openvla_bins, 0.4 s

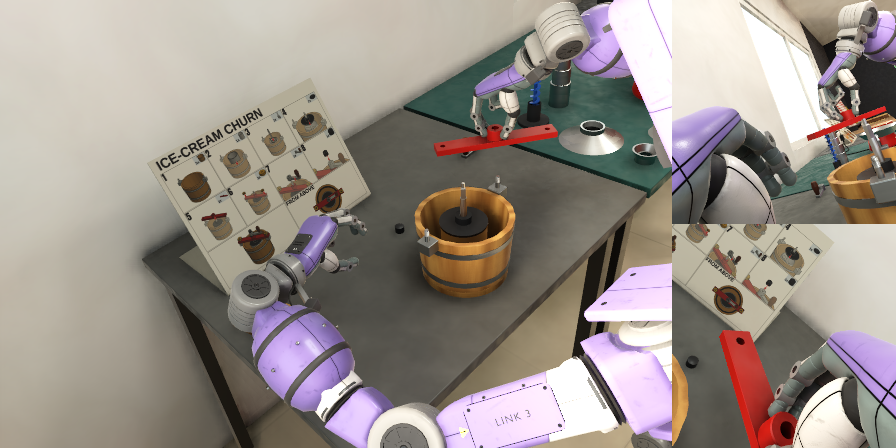R 298 -176 1070, 15 77 62, -75 -32 58, 21, tips 15 28 124, 23 63 125, 7 65 125, -10 43 56. L 31 36 958, 64 15 76, -14 99 -8, 37, tips 15 -21 124, 24 -72 125, 6 -72 125, -10 -40 66. Base. Camera 1557, -14 -78 -61

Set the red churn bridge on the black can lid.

106 146 100 125 95 101 17 128 128 128 128 128 128 128 128 128 128 128 128 128 128 128 128 128 128 98 128 128 128 128 128 128 128 128 128 128 128 128 128 128 128
